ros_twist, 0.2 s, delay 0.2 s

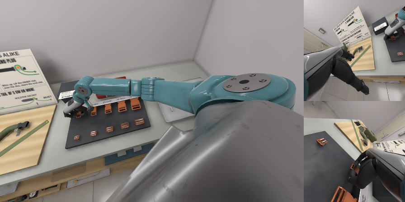R 598 -26 22, 9 2 -100, 54 84 6, 6, tips 19 32 106, 19 61 107, 7 45 63. L 462 227 227, 0 0 -100, -100 0 0, 96, tips 15 12 123, 21 -106 124, 4 -106 125. Base. Head -49 52. Camera 109 -56 528, 41 -47 -78, -75 -66 0

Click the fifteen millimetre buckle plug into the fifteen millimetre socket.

right_twist: {linear: {x: -0.012, y: 0.010, z: -0.004}, angular: {x: 0.00, y: 0.00, z: 0.00}}
right_gripper: {position: 0.000}
right_thumb: {thumb_x: 0.000, thumb_y: 0.000, thumb_z: 0.000}
right_index: {index_x: 0.000, index_y: 0.000, index_z: 0.000}
right_middle: {middle_x: 0.000, middle_y: 0.000, middle_z: 0.000}
left_twist: {linear: {x: 0.000, y: 0.000, z: 0.000}, angular: {x: 0.00, y: 0.00, z: 0.00}}
left_gripper: {position: 0.096}
left_thumb: {thumb_x: 0.000, thumb_y: 0.000, thumb_z: 0.000}
left_index: {index_x: 0.000, index_y: 0.000, index_z: 0.000}
left_middle: {middle_x: 0.000, middle_y: 0.000, middle_z: 0.000}
cmd_vel: {linear: {x: 0.000, y: 0.000}, angular: {z: 0.00}}
head: {pan: 0.00, tilt: 0.00}
